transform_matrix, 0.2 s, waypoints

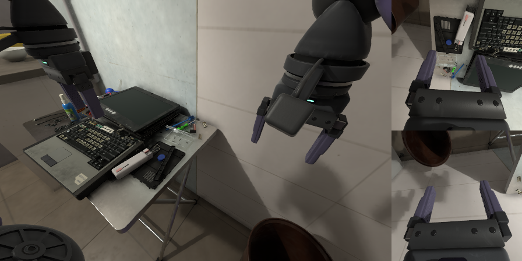R 376 35 231, 0 0 -100, 0 100 0, 68. L 250 364 252, 2 -3 -100, -4 100 -3, 60. Camera 163 52 387, 65 45 -61, 57 -82 0
right matrix: -1.000 0.000 -0.002 0.376 0.000 1.000 -0.002 0.035 0.002 -0.002 -1.000 0.231; gripper: 0.068
left matrix: -0.999 -0.036 0.017 0.250 -0.037 0.999 -0.033 0.364 -0.016 -0.034 -0.999 0.252; gripper: 0.060

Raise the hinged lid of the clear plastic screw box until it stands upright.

right matrix: -1.000 0.000 -0.001 0.376 0.000 1.000 -0.001 0.035 0.001 -0.001 -1.000 0.231
left matrix: -0.981 -0.168 0.102 0.267 -0.181 0.974 -0.133 0.364 -0.077 -0.149 -0.986 0.230; gripper: 0.053
